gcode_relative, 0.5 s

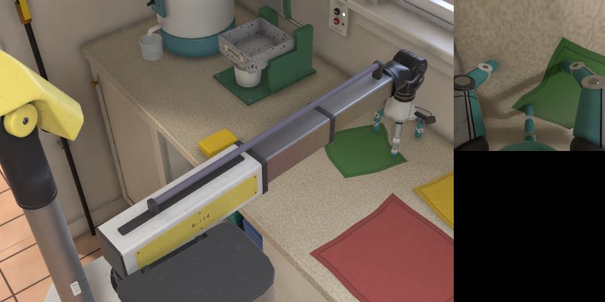R 122 -831 915, 0 1 -100, 37 93 1, 114, tips 0 -65 147, 56 33 147, -57 33 147. Camera -737 270 2114, 63 -39 -67, -57 -82 -6

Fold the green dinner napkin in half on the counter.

G91 G1 X0.1 Y0.4 Z-0.9 A0.0 B0.0 C0.0 S96.5
M100 (index) -13.0 -7.4 0.7
M100 (middle) 11.6 -6.9 0.7
